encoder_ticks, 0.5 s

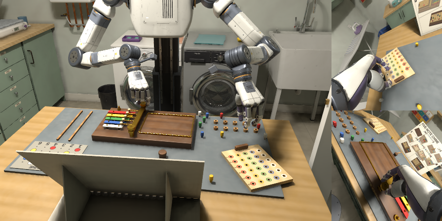R joints 10 34 -56 132 5 -77 38, 346 -54 935, 1 0 -100, 88 47 0, 3, tips 1 35 125, 28 61 126, 6 45 69, -10 42 61, -22 41 56. L joints 24 46 -28 106 22 -81 54, 561 342 988, 0 0 -100, -91 -41 1, 12, tips 11 -26 124, 21 -72 125, 6 -34 78, -12 -67 121, -18 -33 68. Torso joints 840. Base. Camera 1418 181 1490, -87 -11 -48, -12 99 -2
2159,2433,1411,3554,2101,1170,2480,3,1,35,125,28,61,126,6,45,69,-10,42,61,-22,41,56,2315,2572,1733,3253,2300,1125,2667,12,11,-26,124,21,-72,125,6,-34,78,-12,-67,121,-18,-33,68,840,0,0,2048

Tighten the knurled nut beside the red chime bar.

2158,2433,1411,3554,2101,1169,2480,0,16,40,122,17,56,123,6,45,70,-10,42,61,-21,41,55,2315,2572,1733,3254,2300,1125,2667,12,11,-26,124,21,-72,125,6,-34,78,-12,-66,121,-18,-33,68,840,0,0,2048
